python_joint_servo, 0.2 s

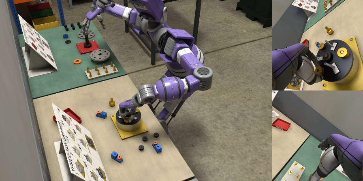R joints 133 48 -52 125 -94 115 -109, 422 -156 331, 0 0 -100, 100 0 0, 96, tips 15 -12 123, 21 106 124, 4 106 125, -13 107 122. L joints 140 91 -111 103 112 -55 -61, 471 398 93, 21 13 -97, -49 87 1, 10, tips 13 -28 124, 17 -64 126, 7 -43 68, -10 -41 59. Torso joints 358. Base. Camera 887 1447 1211, -32 -70 -64, -90 43 -2
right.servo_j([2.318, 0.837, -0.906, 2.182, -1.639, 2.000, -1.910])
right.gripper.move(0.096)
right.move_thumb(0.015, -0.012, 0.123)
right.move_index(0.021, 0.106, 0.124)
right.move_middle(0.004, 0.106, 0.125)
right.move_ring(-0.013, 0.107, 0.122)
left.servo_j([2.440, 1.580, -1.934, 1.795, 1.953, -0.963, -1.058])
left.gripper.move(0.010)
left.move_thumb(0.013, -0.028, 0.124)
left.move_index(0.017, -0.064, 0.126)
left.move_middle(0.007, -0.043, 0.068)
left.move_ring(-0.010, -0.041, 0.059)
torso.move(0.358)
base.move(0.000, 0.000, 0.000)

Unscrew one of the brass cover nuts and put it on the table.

right.servo_j([2.319, 0.836, -0.906, 2.182, -1.638, 2.000, -1.910])
left.servo_j([2.405, 1.639, -1.890, 1.983, 1.536, -0.867, -0.402])
left.gripper.move(0.000)
left.move_thumb(0.018, -0.049, 0.117)
left.move_index(0.019, -0.041, 0.117)
left.move_middle(0.007, -0.043, 0.065)
left.move_ring(-0.010, -0.042, 0.057)
